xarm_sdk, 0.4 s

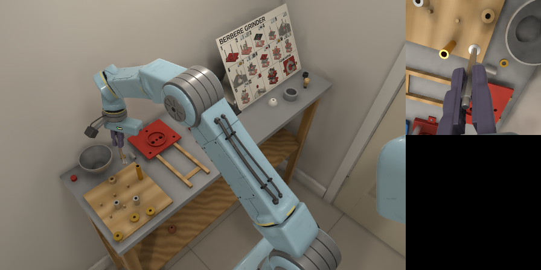R 654 83 973, -12 22 -97, 88 48 0, 7. Base. Camera 19 331 1705, 49 -46 -74, -69 -73 0
arm.set_servo_cartesian([654.3, 83.1, 972.8, -180.0, -14.8, 118.8])
arm.set_gripper_position(79)
base.move(0.0, 0.0, 0.0)

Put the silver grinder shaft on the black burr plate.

arm.set_servo_cartesian([639.0, -10.8, 999.6, -179.9, -14.9, 118.7])
arm.set_gripper_position(0)
base.move(-0.1, 0.0, 0.0)
